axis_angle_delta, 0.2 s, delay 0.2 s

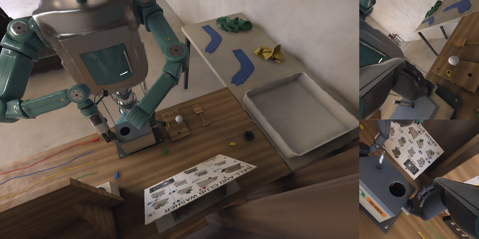R 419 -106 168, 0 0 -100, 99 11 0, 19, tips 16 29 124, 23 66 125, 5 60 124. L 419 96 169, -1 0 -100, 93 -36 -1, 20, tips 16 -29 124, 23 -67 125, 6 -62 125. Base. Camera 852 53 863, -47 21 -86, 40 92 0

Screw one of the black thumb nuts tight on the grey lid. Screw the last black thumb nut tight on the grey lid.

right position: 0.0 0.1 0.0; rotation: 0.09 -0.11 -0.99 0.1; gripper: 0.4; thumb: 1.0 3.4 -1.5; index: -0.2 -2.0 -0.7; middle: 0.1 -0.9 -0.4
left position: 0.2 0.4 0.0; rotation: 0.43 -0.82 -0.38 0.4; gripper: 0.6; thumb: -0.5 -3.0 -1.3; index: -0.1 1.7 -0.6; middle: 0.0 1.4 -0.6
base: 0.0 0.0 0.0
